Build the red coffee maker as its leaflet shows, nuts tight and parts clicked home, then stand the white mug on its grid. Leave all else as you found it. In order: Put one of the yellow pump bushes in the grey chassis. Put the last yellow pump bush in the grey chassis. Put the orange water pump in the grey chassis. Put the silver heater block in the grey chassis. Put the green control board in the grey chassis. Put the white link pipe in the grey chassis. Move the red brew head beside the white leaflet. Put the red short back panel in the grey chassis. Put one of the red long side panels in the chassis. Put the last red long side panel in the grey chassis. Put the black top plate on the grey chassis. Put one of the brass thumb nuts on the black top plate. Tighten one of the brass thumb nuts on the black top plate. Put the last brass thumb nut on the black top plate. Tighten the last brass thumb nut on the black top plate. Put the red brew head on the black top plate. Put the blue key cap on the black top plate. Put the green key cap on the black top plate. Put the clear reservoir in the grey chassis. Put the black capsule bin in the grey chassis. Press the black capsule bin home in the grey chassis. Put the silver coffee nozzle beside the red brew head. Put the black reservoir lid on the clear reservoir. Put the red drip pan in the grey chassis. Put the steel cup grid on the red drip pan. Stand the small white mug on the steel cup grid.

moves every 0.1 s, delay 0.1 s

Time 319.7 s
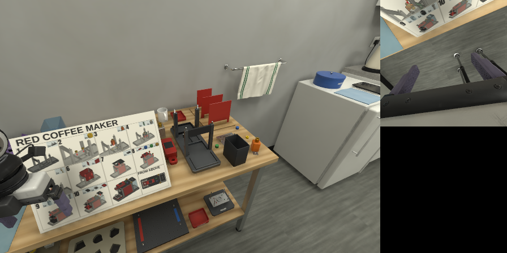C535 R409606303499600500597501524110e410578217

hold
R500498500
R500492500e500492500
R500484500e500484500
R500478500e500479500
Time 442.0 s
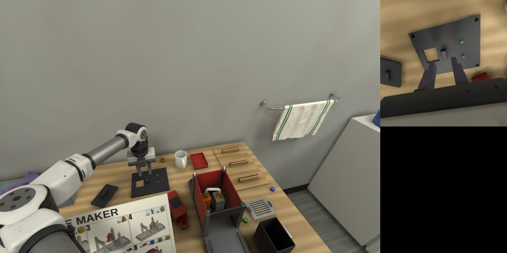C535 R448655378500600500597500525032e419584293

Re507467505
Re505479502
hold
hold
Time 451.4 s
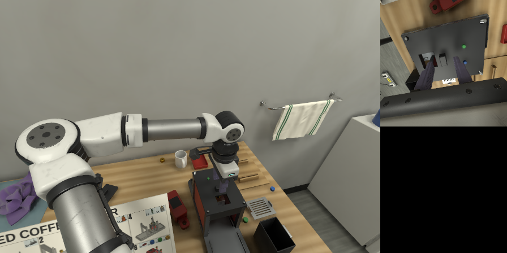C535 R522620339500600501471499596041e437554307

R444515505500474500500
R444518504500474500500
R445519504500475500500
R445520504499475500500
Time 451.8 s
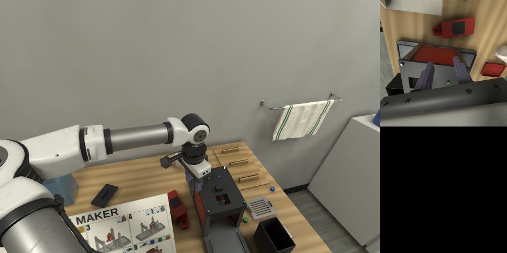C535 R499625340500600501439499579041e423556291

R445521504500474500500
R447524504500474501500
R450529504500475501500
R458535504500476500500e488518482
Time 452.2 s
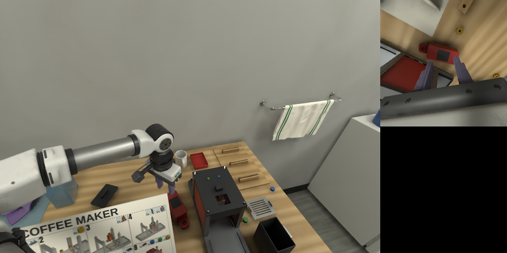C535 R475634342500600501413500550041e415559276

R469539502500477500500e491521490
R481539501500483501500
R491534501500491501500
R497524500
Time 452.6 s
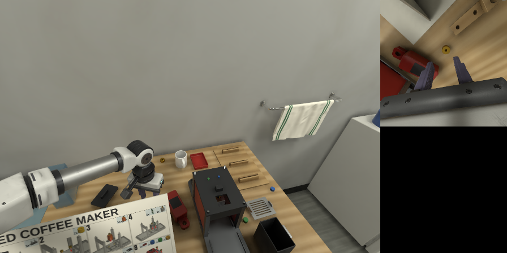C535 R461651343500600500402500520041e411568272

R499511500501499500500
hold
hold
hold
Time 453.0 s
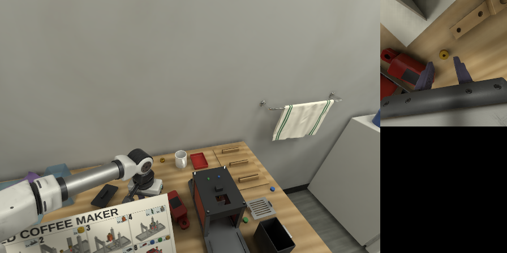C535 R460657343500600501401500516041e411571272

hold
hold
Re503489503
Re506478505
Re508477507
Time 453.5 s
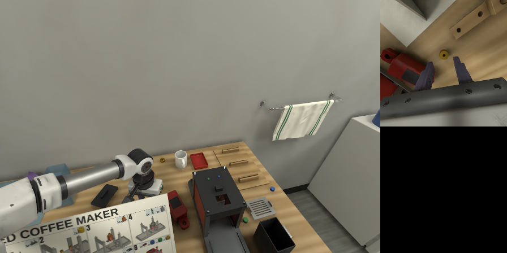C535 R460657343500600501401499517041e411569273

hold
hold
hold
R500511500
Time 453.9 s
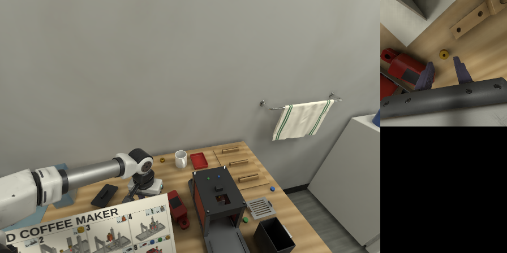C535 R460657343500600501401499517041e413563274

R500522500
R500525501
R499522500
R499518500
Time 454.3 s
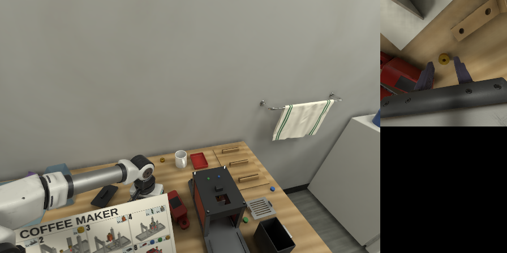C535 R460666343500600501401500517041e413567276

R500515500
R500509500
hold
hold
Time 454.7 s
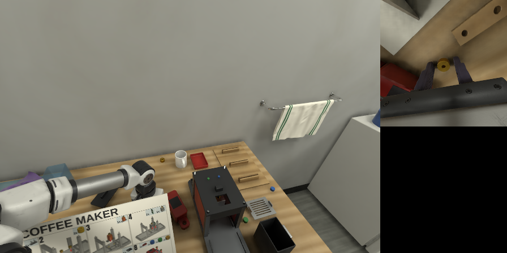C535 R460671343500600501401500517041e413571278

R500500500500500500460
R500500500
hold
hold
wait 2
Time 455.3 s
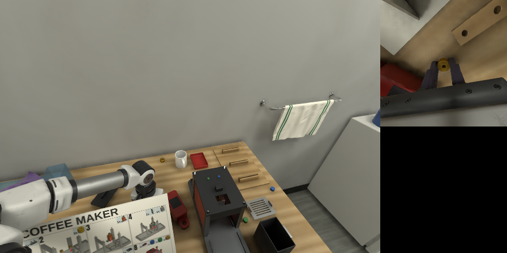C535 R460671343500600501401500517024e413571278

R500498500
R500492500
R500484500
R500478500
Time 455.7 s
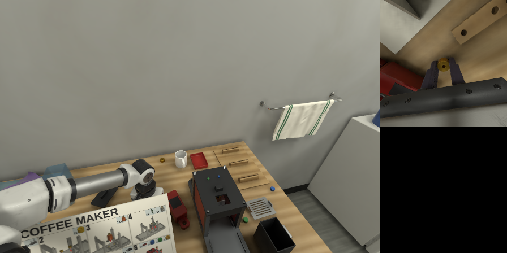C535 R460668343500600501401500517024e413570277

R500476500
R500484500
hold
R500500500
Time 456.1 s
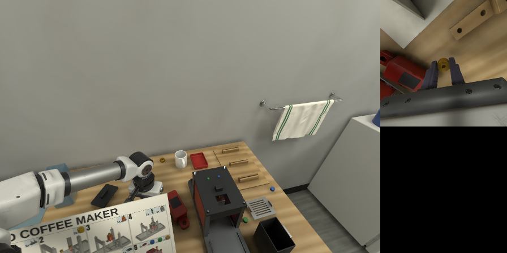C535 R460661343500600501401499517024e413565275

hold
R501497500
R505485502500498500500
R512471504500494500500
R524463507500485500500
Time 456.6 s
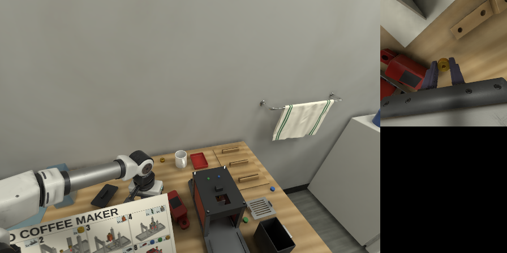C535 R461658343500600501401500515024e413563275

R534461509499477500500e512485517
R540462511499473500500e512492521
R542462512500472500500e512498524
R542462513500471500500e514497526
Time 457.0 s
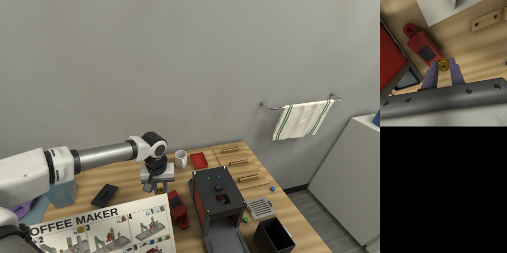C535 R476639348500600501402500480024e419556284

R541463513500472500500e516498527
R539466511500474500500e517498526
R536469510500476500500e519494524
R530476509500482500500e516501522
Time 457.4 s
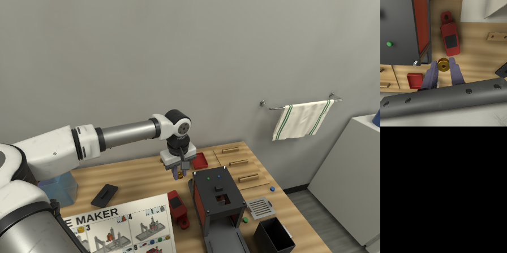C535 R494624353500600501418500443024e427555295

R525484507500488500500e513505519
R517498505e509506514
R510508503500498500500
R504509501
